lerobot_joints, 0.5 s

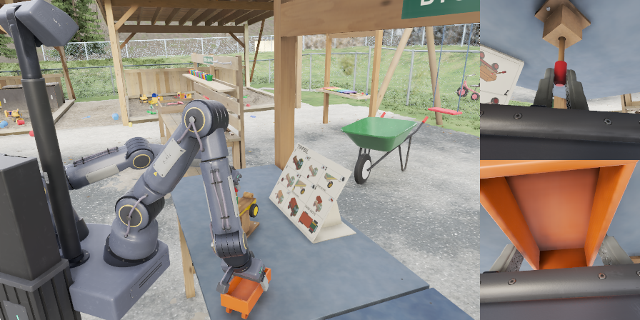R joints 81 21 -21 125 70 42 24, 121 -511 52, 48 -4 -88, 10 99 1, 83. L joints -50 92 -36 32 -1 40 38, 655 -257 102, 61 -13 -78, 21 98 0, 14. Torso joints 515. Base. Camera -657 -802 715, 88 35 -32, 36 -93 -4
{"right_j1.pos": 81.2, "right_j2.pos": 20.5, "right_j3.pos": -20.7, "right_j4.pos": 124.5, "right_j5.pos": 69.8, "right_j6.pos": 42.4, "right_j7.pos": 24.2, "right_grip.pos": 76, "left_j1.pos": -50.1, "left_j2.pos": 92.0, "left_j3.pos": -35.7, "left_j4.pos": 31.9, "left_j5.pos": -0.7, "left_j6.pos": 39.8, "left_j7.pos": 37.9, "left_grip.pos": 13, "t1.pos": 515.4, "forward.pos": 0.0, "left.pos": 0.0, "turn_left.pos": 0.0}

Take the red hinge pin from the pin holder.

{"right_j1.pos": 77.6, "right_j2.pos": 12.6, "right_j3.pos": -22.7, "right_j4.pos": 124.3, "right_j5.pos": 58.9, "right_j6.pos": 45.1, "right_j7.pos": 33.8, "right_grip.pos": 67, "left_j1.pos": -50.9, "left_j2.pos": 86.6, "left_j3.pos": -34.5, "left_j4.pos": 32.0, "left_j5.pos": -0.2, "left_j6.pos": 44.4, "left_j7.pos": 36.7, "left_grip.pos": 0, "t1.pos": 515.4, "forward.pos": 0.0, "left.pos": -0.1, "turn_left.pos": 0.0}
